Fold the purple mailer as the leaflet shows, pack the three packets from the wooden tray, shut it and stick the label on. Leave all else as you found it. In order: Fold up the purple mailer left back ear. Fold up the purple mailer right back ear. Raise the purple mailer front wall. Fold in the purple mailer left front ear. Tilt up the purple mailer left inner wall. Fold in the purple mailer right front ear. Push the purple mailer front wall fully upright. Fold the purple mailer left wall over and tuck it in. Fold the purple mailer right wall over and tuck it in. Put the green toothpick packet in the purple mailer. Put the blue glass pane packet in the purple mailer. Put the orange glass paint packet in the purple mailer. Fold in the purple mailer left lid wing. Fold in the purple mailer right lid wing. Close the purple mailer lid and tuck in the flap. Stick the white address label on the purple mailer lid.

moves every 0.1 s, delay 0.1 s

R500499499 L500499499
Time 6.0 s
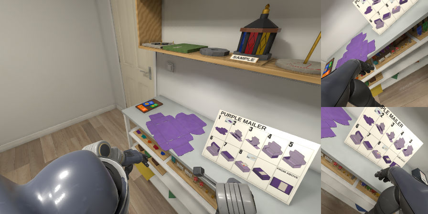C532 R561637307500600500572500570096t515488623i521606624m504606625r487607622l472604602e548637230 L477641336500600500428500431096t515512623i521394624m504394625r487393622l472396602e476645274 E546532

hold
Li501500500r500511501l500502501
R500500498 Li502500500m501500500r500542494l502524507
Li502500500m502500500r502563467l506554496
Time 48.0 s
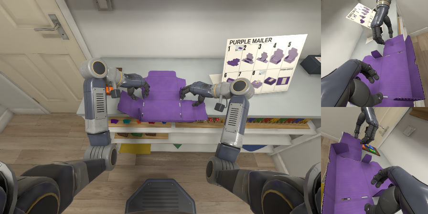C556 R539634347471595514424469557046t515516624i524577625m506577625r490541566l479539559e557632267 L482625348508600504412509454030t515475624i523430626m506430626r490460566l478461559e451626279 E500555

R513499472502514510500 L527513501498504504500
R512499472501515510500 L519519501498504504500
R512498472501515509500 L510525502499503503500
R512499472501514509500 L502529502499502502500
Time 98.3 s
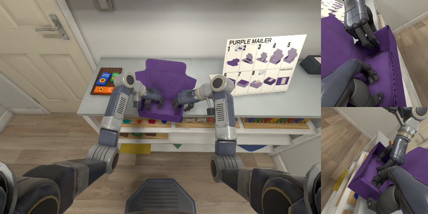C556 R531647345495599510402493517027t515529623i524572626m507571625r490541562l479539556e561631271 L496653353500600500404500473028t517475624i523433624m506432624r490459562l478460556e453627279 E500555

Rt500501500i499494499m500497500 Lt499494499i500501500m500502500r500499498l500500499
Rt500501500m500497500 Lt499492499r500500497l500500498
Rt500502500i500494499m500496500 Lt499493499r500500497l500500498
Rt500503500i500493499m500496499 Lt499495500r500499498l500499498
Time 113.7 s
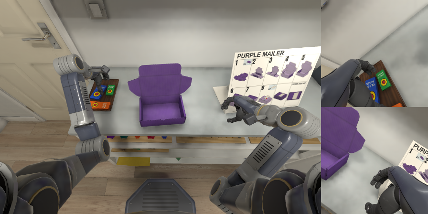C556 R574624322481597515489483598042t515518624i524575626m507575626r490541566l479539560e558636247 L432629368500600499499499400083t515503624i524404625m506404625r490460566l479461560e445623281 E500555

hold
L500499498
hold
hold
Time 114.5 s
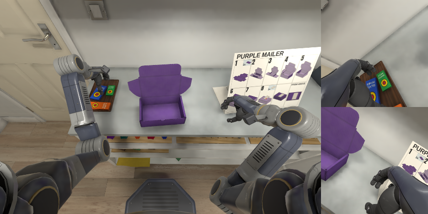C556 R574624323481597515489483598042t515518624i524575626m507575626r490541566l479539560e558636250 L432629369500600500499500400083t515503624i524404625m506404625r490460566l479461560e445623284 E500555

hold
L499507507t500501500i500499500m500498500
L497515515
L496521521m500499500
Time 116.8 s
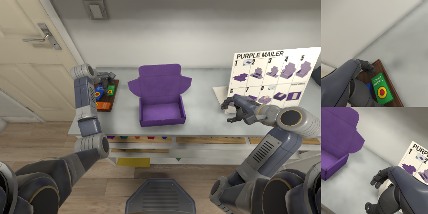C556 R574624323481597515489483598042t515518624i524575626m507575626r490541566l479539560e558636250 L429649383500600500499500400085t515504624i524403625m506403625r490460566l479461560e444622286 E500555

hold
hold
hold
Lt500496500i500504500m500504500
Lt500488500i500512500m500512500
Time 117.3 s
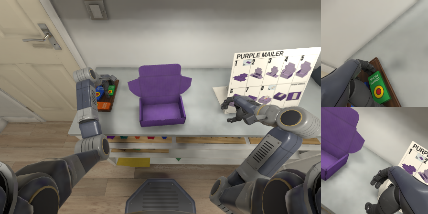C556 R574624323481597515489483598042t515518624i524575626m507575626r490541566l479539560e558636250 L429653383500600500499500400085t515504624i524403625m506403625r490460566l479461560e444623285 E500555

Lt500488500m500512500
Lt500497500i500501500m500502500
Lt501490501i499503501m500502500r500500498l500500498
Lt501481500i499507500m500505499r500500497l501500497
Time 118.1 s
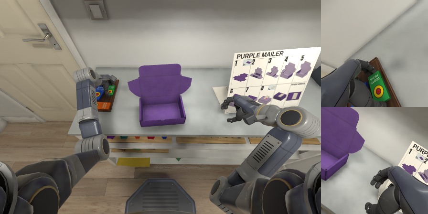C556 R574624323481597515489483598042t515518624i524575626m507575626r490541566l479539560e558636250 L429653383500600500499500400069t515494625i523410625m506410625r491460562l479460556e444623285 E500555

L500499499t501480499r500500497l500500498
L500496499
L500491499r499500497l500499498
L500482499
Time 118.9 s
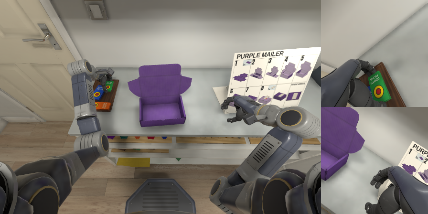C556 R574624323481597515489483598042t515518624i524575626m507575626r490541566l479539560e558636250 L429641383500600500499500400069t515495625i523411625m506410625r490459557l478459552e444621287 E500555

L500493499r500498499
hold
hold
L504497485
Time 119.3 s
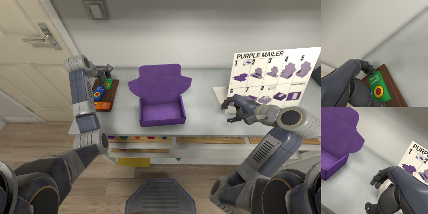C556 R574624323481597515489483598042t515518624i524575626m507575626r490541566l479539560e558636250 L429638383500600500499500400069t515495625i523411625m506410625r490458556l478459551e444619289 E500555

L507495470500499500500
L509493459
L511492454500498500500
L512492451
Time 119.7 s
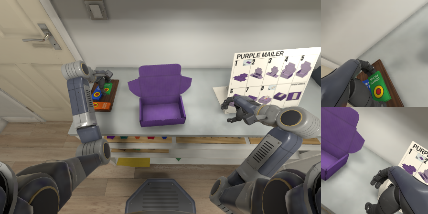C556 R574624323481597515489483598042t515518624i524575626m507575626r490541566l479539560e558636250 L432636370500600501501501400069t515495625i523411625m506410625r490458556l478459551e445625282 E500555

L511493451499499500500
L512493451499498500500
L515493453499498500500
L525494460499499500500
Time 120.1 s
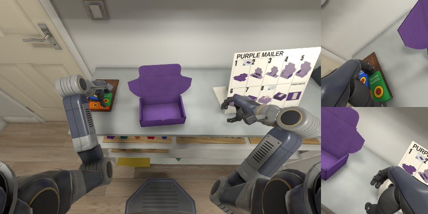C556 R574624323481597515489483598042t515518624i524575626m507575626r490541566l479539560e558636250 L438633349500600501504501400069t515495625i523411625m506410625r490458556l478459551e448632268 E500555

L536496469499498500500
L544498479
L548499487499499500500
L549500493499499500500
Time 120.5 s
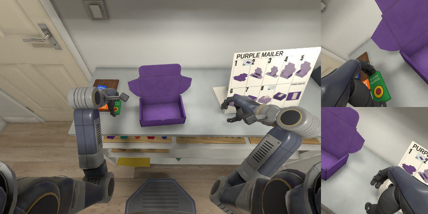C556 R574624323481597515489483598042t515518624i524575626m507575626r490541566l479539560e558636250 L454631337500600500506500400069t515495625i523411625m506410625r490458556l478459551e451635257 E500555

L549500497
L550499501500499499500
L549499504
L549500506
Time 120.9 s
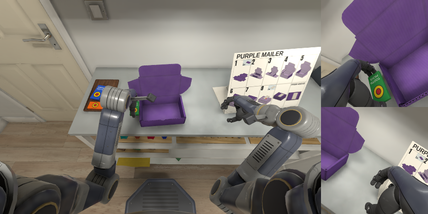C556 R574624323481597515489483598042t515518624i524575626m507575626r490541566l479539560e558636250 L476631337500600500508500400069t515495625i523411625m506410625r490458556l478459551e454634259 E500555

L549500507
L549499507
L549499506
L548499506
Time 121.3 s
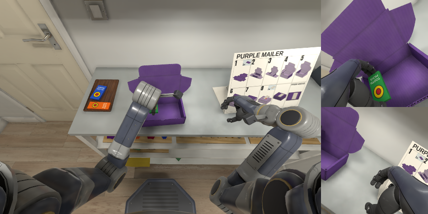C556 R574624323481597515489483598042t515518624i524575626m507575626r490541566l479539560e558636250 L498631340500600500508500400069t515495625i523411625m506410625r490458556l478459551e460631268 E500555

L547502506
L541512506
L532525504
L517536502
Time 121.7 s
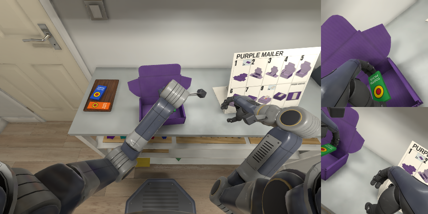C556 R574624323481597515489483598042t515518624i524575626m507575626r490541566l479539560e558636250 L517635343499600500508500400069t515495625i523411625m506410625r490458556l478459551e468627274 E500555

L504540500
L498535499
L498525499
L499512499
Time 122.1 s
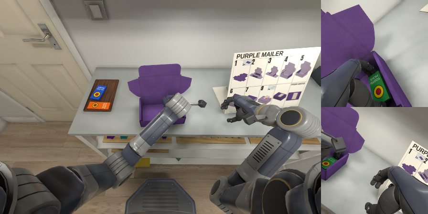C556 R574624323481597515489483598042t515518624i524575626m507575626r490541566l479539560e558636250 L520651343500600500508500400069t515495625i523411625m506410625r490458556l478459551e467629270 E500555

L499503499
hold
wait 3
L498499499
hold
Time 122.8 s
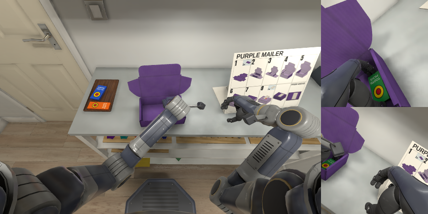C556 R574624323481597515489483598042t515518624i524575626m507575626r490541566l479539560e558636250 L520653343500600500508500400069t515495625i523411625m506411625r490458556l478459551e466630269 E500555

hold
Li500512500m499510500
hold
Lt501485499i500509500m499507499
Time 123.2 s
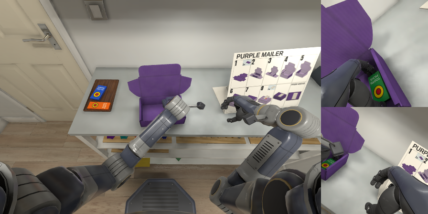C556 R574624323481597515489483598042t515518624i524575626m507575626r490541566l479539560e558636250 L520653343500600500508500400069t515495625i524411625m506410625r490458556l478459551e465630269 E500555

Lt500495500i500503500m500503499
L499497499t500501500i500499500m500499500
L499486499t500501500i500497500m501497500
L499474499t500502500i500496500m500496500
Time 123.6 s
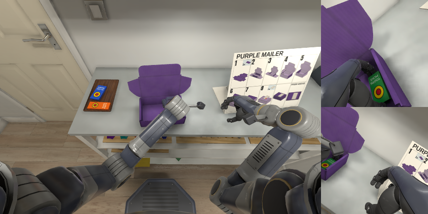C556 R574624323481597515489483598042t515518624i524575626m507575626r490541566l479539560e558636250 L520652343500600500508500400072t515497624i524410625m506409625r490458556l478459551e466630269 E500555

L498462499t500503500i500496500m500496500
L493457498500499500500
L479465496500497500500t500502500r500500503l500500503
L464478494500495501500t500502500r500501504l500501503
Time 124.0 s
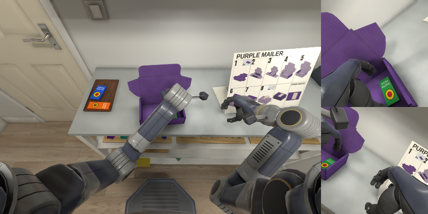C556 R574624323481597515489483598042t515518624i524575626m507575626r490541566l479539560e558636250 L517636343500600500509500400079t515500624i524405625m506405625r490458556l478459551e468627273 E500555

L454489492500494501500r500502507l501502506
L451496492500493500500l500501504
L450499492499493500500r500500503l500500503
L451499492500494500500r500500502l500500502
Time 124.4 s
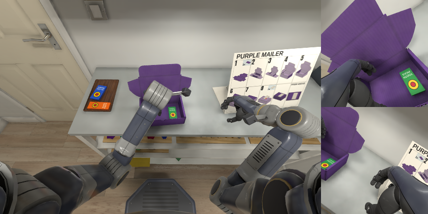C556 R574624323481597515489483598042t515518624i524575626m507575626r490541566l479539560e558636250 L498631340500600500518500402081t515502624i524405625m506405625r490460563l478460557e463630270 E500555

L451499492500494500500r500500502
L451499492500494501500
L451499492500494501500r500500501l500500501
L452499493500493500500
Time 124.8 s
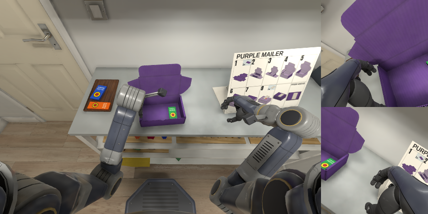C556 R574624323481597515489483598042t515518624i524575626m507575626r490541566l479539560e558636250 L476631337500600500527500404081t515502624i524405625m506405625r490459565l478460558e456633263 E500555

L453499496500489500500
L453499500500486501500
L454499503499484501500
L455500505499483500500
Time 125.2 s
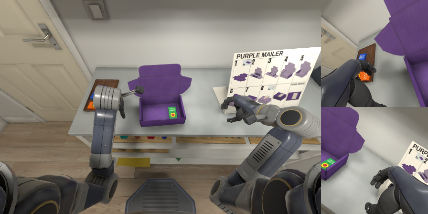C556 R574624323481597515489483598042t515518624i524575626m507575626r490541566l479539560e558636250 L455631336500600500544500410081t515502624i524405625m506405625r490459566l478460559e453634259 E500555

L457500508500482500500l501501501
L459501512501482501500
L465504521500482501500
L471507531500482500500
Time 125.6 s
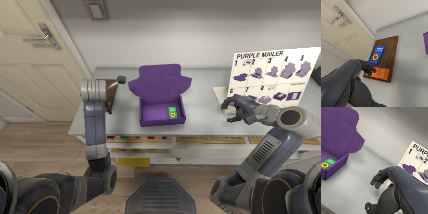C556 R574624323481597515489483598042t515518624i524575626m507575626r490541566l479539560e558636250 L437632341500600500566500425081t515502624i524405625m506405625r490459566l479461560e452633263 E500555

L475509538501482500500
L477510540501482501500
L479510541501482501500
L479510542501483501500
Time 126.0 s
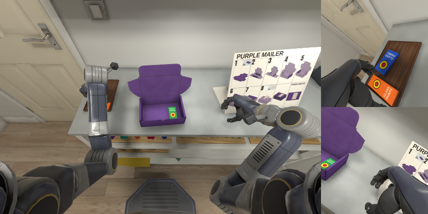C556 R574624323481597515489483598042t515518624i524575626m507575626r490541566l479539560e558636250 L426636358500600499584499446081t515502624i524405625m506405625r490459566l479461560e452628276 E500555

L479510542501483500500
L480509541501482500500
L482508536501484501500
L485507529501488501500
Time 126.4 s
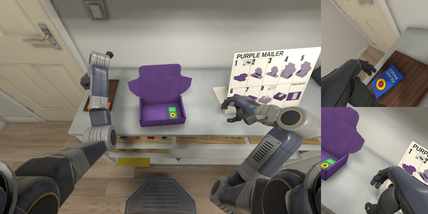C556 R574624323481597515489483598042t515518624i524575626m507575626r490541566l479539560e558636250 L417640376500600499595499470081t515502624i524405625m506405625r490459566l479461560e451617292 E500555

L492504516501493500500
hold
hold
L501499499
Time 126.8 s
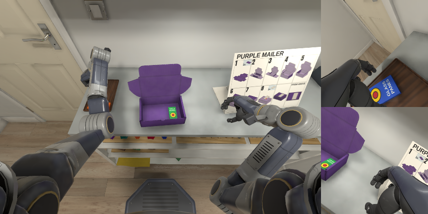C556 R574624323481597515489483598042t515518624i524575626m507575626r490541566l479539560e558636250 L414642382500600500598500479081t515502624i524405625m506405625r490459566l479461560e450609300 E500555

L500501499t500496500i500504500m500504500
L499511498t500495500i500505500m500505500
L499521497t500495500i500505500m500505500
L499523498t500496500i500505500m500505500
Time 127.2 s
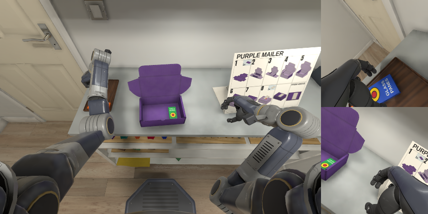C556 R574624323481597515489483598042t515518624i524575626m507575626r490541566l479539560e558636250 L414646382500600500598500479073t515498624i524409625m506409625r490459566l479461560e450609300 E500555

L499519499t500496500i500504500m500505500
L500511499t500498500i500501500m500501500
Lt500491500i500504500m500504500r500500499l500499498
Lt500498500i500502500m500502500r500501500l500500499
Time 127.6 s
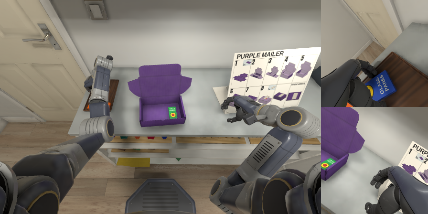C556 R574624323481597515489483598042t515518624i524575626m507575626r490541566l479539560e558636250 L414652382500600500598500479065t515494624i524413625m506413625r490459566l479461560e450611298 E500555

L500500498t501491500i499505500m500506500r500500499l500500498
Lt500502500i500499500m500499500r500500501l500500501
L500499499t500497500i500504500m500504500
Lt500502500i500505500m500505500
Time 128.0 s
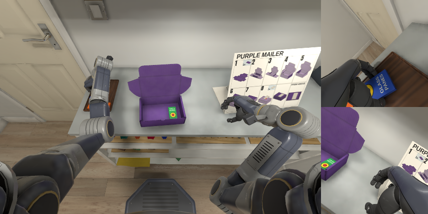C556 R574624323481597515489483598042t515518624i524575626m507575626r490541566l479539560e558636250 L414653382500600500598500479057t515489625i524416625m506417625r490460565l479461559e449611298 E500555

Li500505500
Lt500502500i500505500m500505500
Lt500500499i500502500m500502500
Lt500491499i500503499m500503499r500500499l500500499
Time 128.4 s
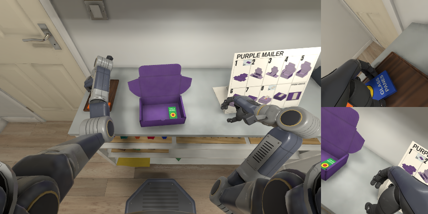C556 R574624323481597515489483598042t515518624i524575626m507575626r490541566l479539560e558636250 L414652382500600500598500479053t515490625i524422626m506422625r490460566l479461560e450611298 E500555

Lt501482498i499505499m500505498r500500497l500500497
Lt501478498i499509499m500508498l501500497
Lm500509498r500500497
L500495499t501479497i499512499m500511498r500500497l501499498
L500490499t501480497l501500498
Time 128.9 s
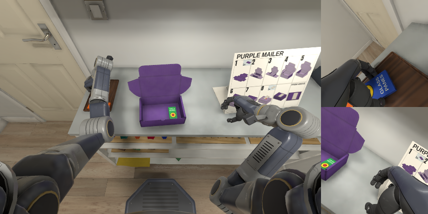C556 R574624323481597515489483598042t515518624i524575626m507575626r490541566l479539560e558636250 L414653382500600500598500479050t515487624i523422625m506422625r490460563l479461557e450611298 E500555

L500483499r500500497l500500498
L500476499r500500497l500500498
L500471499
L500470499r500499497l500499498
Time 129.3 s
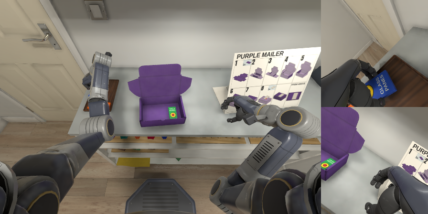C556 R574624323481597515489483598042t515518624i524575626m507575626r490541566l479539560e558636250 L414646382500600500598500479049t515487624i523422626m506422625r491460560l479460554e450610299 E500555

L500481499
hold
L500499499r499499499l500499499
hold
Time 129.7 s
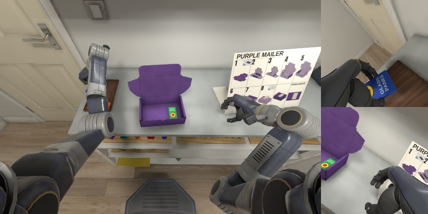C556 R574624323481597515489483598042t515518624i524575626m507575626r490541566l479539560e558636250 L414638382500600500598500479049t515487624i523422626m506422625r490459557l479459552e450608300 E500555

hold
Lr500498499
hold
L501499498
hold
L500499499
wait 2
L506496486500507500500
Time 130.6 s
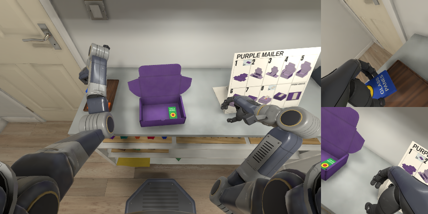C556 R574624323481597515489483598042t515518624i524575626m507575626r490541566l479539560e558636250 L414638382500600500598500479049t515487624i523422626m506422625r490457556l478459551e450608300 E500555

L513494471500514500500
L516494463500517500500
L517493461500518500500
L518493461500519500500
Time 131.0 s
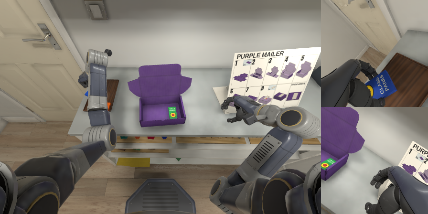C556 R574624323481597515489483598042t515518624i524575626m507575626r490541566l479539560e558636250 L418636372500600500593500463049t515487624i523422626m506422625r490457556l478459551e451618291 E500555

L518493461499519500500
L517493461499519500500
L517493462499519500500
L520493463499519500500
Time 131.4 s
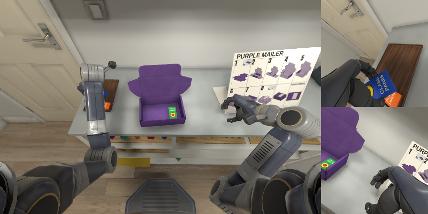C556 R574624323481597515489483598042t515518624i524575626m507575626r490541566l479539560e558636250 L426633355499600500578501438049t515487624i523422626m506422625r490457556l478459551e452628275 E500555

L523494467499519499500
L529496474499519499500
L536498481500518500500
L541499486500518500500
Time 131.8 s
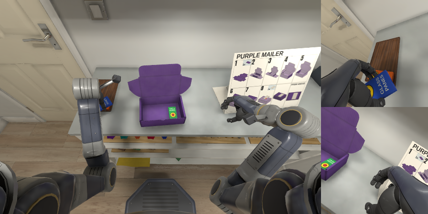C556 R574624323481597515489483598042t515518624i524575626m507575626r490541566l479539560e558636250 L436631341500600500557500418049t515487624i523422626m506422625r490457556l478459551e452633264 E500555

L543499489499519499500
L544499491499519499500
L544500492500518500500
L546500496500514500500
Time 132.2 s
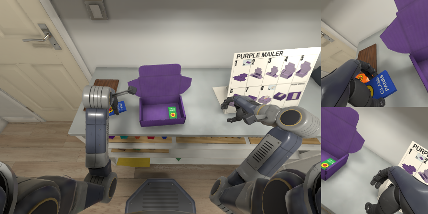C556 R574624323481597515489483598042t515518624i524575626m507575626r490541566l479539560e558636250 L455631336500600500532500405049t515487624i523422626m506422625r490457556l478459551e453635258 E500555

L548500501500510499500
L550500505500507499500
L550500507500505500500
L550500508500504500500
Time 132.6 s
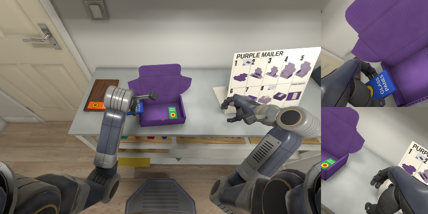C556 R574624323481597515489483598042t515518624i524575626m507575626r490541566l479539560e558636250 L476631337500600500515500401049t515487624i523422626m506422625r490457556l478459551e455634261 E500555

L549501508500503499500
L544510508500503499500
L536522507500503500500
L521535504
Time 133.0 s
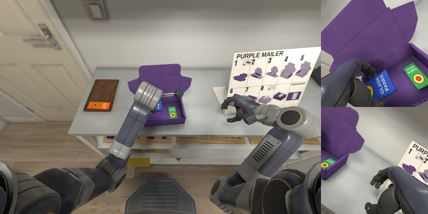C556 R574624323481597515489483598042t515518624i524575626m507575626r490541566l479539560e558636250 L497633340499600499510499401049t515487624i523422626m506422625r490457556l478459551e461631268 E500555

L506542501501501499500
L499536499
L498525499
L498513499
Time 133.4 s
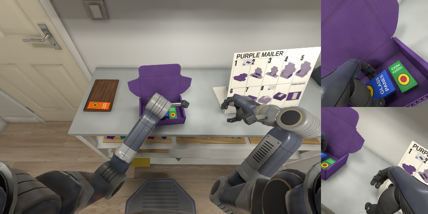C556 R574624323481597515489483598042t515518624i524575626m507575626r490541566l479539560e558636250 L503649342499600500508500400049t515487624i523422626m506422625r490457556l478459551e459633262 E500555

hold
L499500500
hold
Lt501484498i500508499m499508498
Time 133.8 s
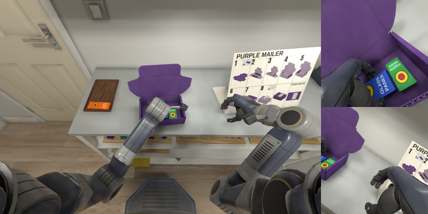C556 R574624323481597515489483598042t515518624i524575626m507575626r490541566l479539560e558636250 L503653342500600500508500400049t515487624i523422626m506422625r490457556l478459551e458634261 E500555

L499499499t500495500i500503500m500503500
L499496499t500501500i500499500m500499500
L499485499t500502500i500498500m500498500
L499472499t500503500i500496500m500496500
L497460498t500503500i500496500m500496500
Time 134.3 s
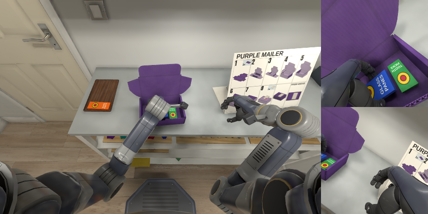C556 R574624323481597515489483598042t515518624i524575626m507575626r490541566l479539560e558636250 L503648342500600500508500400054t515489625i524420626m506420626r490457556l478459551e459633262 E500555

L492456497t500504500i500494500m500494500r500502503l500501502
L476466494500501500500r500501503l500502505
L459480492500502500500t500501500r500502506l500501504
L450491490499503500500r500501503
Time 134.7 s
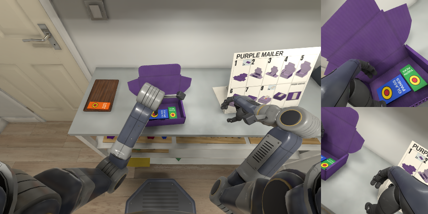C556 R574624323481597515489483598042t515518624i524575626m507575626r490541566l479539560e558636250 L495633340500600500507500400064t515493625i524414626m506414626r490458559l478460555e460631267 E500555

L448496490499503500500l501500502
L449499491500503500500r500500502
L449500493500503500500l500500502
L449502498500502501500r500500502l500500502
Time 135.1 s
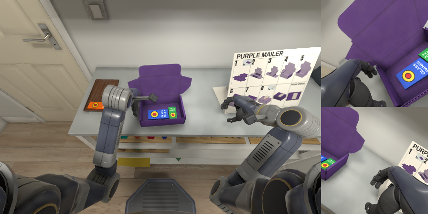C556 R574624323481597515489483598042t515518624i524575626m507575626r490541566l479539560e558636250 L473631337500600500502500400064t515493625i524414626m506414625r490459562l479460557e454634260 E500555

L450505506500502501500r500500502
L452508513500502500500r500500502
L453510518500502500500r500500502l501500501
L454511520500502500500
